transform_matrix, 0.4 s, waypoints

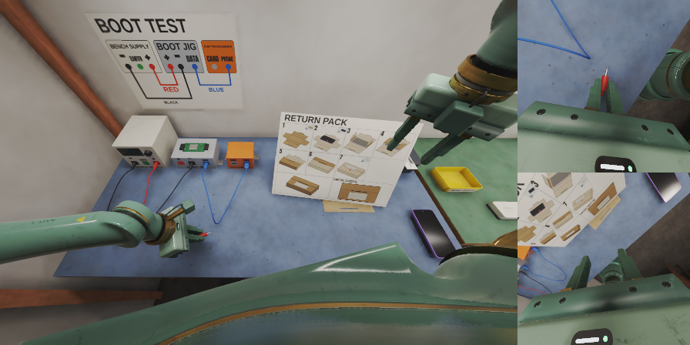R 277 -351 353, 0 0 -100, -74 -67 -1, 50. L 299 125 74, 5 -40 -92, -99 -12 0, 11. Base. Head -13 55. Camera 123 -16 601, 56 -13 -82, -22 -97 0
right matrix: 0.671 -0.741 0.004 0.277 -0.741 -0.671 0.004 -0.351 -0.001 -0.005 -1.000 0.353; gripper: 0.050
left matrix: 0.114 -0.992 0.051 0.299 -0.908 -0.125 -0.399 0.125 0.403 -0.001 -0.915 0.074; gripper: 0.011
base: 0.000 0.000 0.000
head: -0.226 0.961

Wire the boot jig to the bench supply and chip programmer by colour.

right matrix: 0.671 -0.741 0.003 0.278 -0.741 -0.671 0.003 -0.351 0.000 -0.005 -1.000 0.353
left matrix: 0.514 -0.827 0.230 0.382 -0.759 -0.563 -0.329 0.188 0.401 -0.006 -0.916 0.098; gripper: 0.000
